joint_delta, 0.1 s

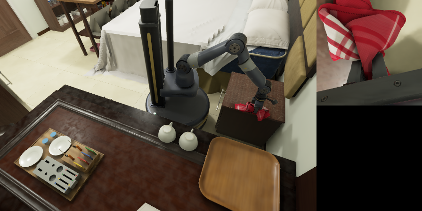R joints 22 59 72 0 43 -1, 572 -209 17, 9 -4 -99, -35 -93 1, 11. Torso joints 95. Base. Camera 33 -1028 996, -13 64 -75, 99 11 -8

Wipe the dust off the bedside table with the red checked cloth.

R494509499485395543495 B500500500
